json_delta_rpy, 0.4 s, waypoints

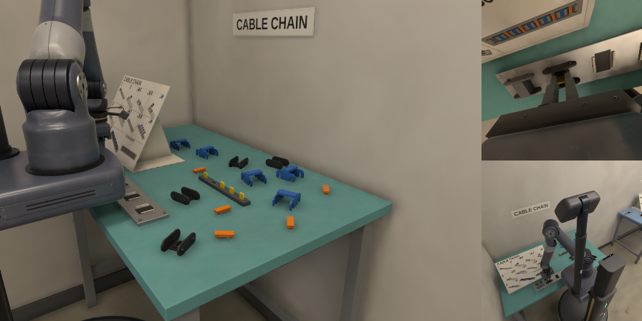R 207 277 45, 0 0 -100, -1 -100 0, 15. Base. Camera -74 -835 414, 57 75 -33, 80 -60 1

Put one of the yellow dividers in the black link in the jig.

{"arm": {"position": {"x": 0.8, "y": 0.0, "z": -6.3}, "grip": 0.00}}
